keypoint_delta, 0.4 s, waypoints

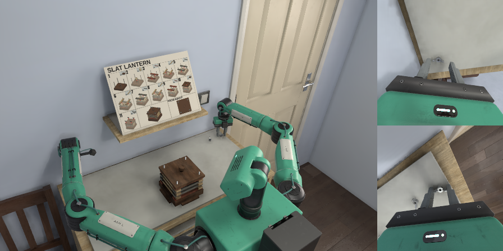R 245 1111 1483, 0 100 0, 98 0 21, 33. L -492 1082 1042, 1 100 -1, 25 -1 -97, 48. Base. Camera 1139, 2 58 82, 100 -4 0

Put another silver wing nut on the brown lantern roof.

R500499500532500506468500492 L496511504498501501498500501 B500500500
